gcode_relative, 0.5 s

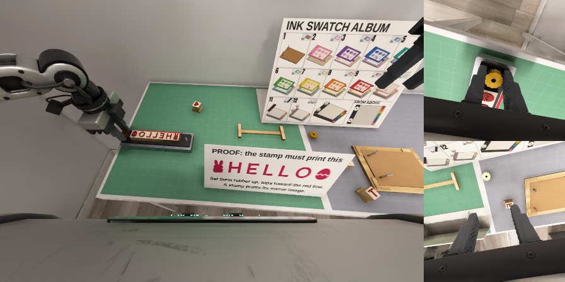R 355 -372 241, 0 0 -100, -3 -100 0, 47. L 361 282 48, -1 0 -100, 100 -1 -1, 24. Base. Head 0 59. Camera 108 0 420, 52 0 -86, 0 -100 0

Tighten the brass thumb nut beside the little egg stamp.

T2 G91 G1 X2.5 Y-1.3 Z-0.2 A-0.2 B0.0 C-37.2 S20.2
